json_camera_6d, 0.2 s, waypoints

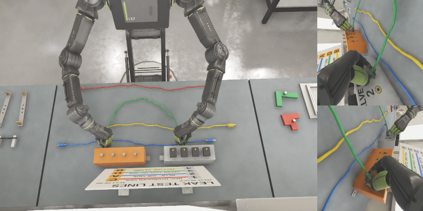R -257 198 1095, -1 90 44, 100 -3 8, 2, tips 17 36 124, 16 61 126, 6 45 63, -10 43 56, -22 42 51. L 114 188 1097, 4 90 44, 100 -1 -8, 3, tips 18 -34 124, 16 -59 125, 7 -46 63, -10 -43 56, -22 -42 51. Base. Camera 1140, -1 -39 -92
{"right": {"position": [-0.257, 0.198, 1.095], "rotation": [-0.087, -0.442, 0.893, 0.996, -0.026, 0.085], "gripper": 0.002, "thumb": [0.017, 0.036, 0.124], "index": [0.016, 0.061, 0.126], "middle": [0.006, 0.045, 0.063], "ring": [-0.010, 0.043, 0.056], "little": [-0.022, 0.042, 0.051]}, "left": {"position": [0.114, 0.188, 1.097], "rotation": [0.067, -0.443, 0.894, 0.997, -0.007, -0.078], "gripper": 0.003, "thumb": [0.018, -0.034, 0.124], "index": [0.016, -0.059, 0.125], "middle": [0.007, -0.046, 0.063], "ring": [-0.010, -0.043, 0.056], "little": [-0.022, -0.042, 0.051]}, "base": [0.000, 0.000, 0.000]}

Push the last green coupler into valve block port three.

{"right": {"position": [-0.259, 0.202, 1.093], "rotation": [-0.083, -0.419, 0.904, 0.996, -0.012, 0.085], "gripper": 0.000, "thumb": [0.020, 0.072, 0.105], "index": [0.023, 0.022, 0.105], "middle": [0.006, 0.045, 0.063], "ring": [-0.011, 0.043, 0.055], "little": [-0.021, 0.041, 0.052]}, "left": {"position": [0.116, 0.191, 1.096], "rotation": [0.055, -0.422, 0.905, 0.997, -0.026, -0.073], "gripper": 0.000, "thumb": [0.019, -0.069, 0.106], "index": [0.024, -0.024, 0.105], "middle": [0.006, -0.045, 0.062], "ring": [-0.011, -0.042, 0.056], "little": [-0.021, -0.040, 0.052]}, "base": [0.000, 0.000, -0.001]}
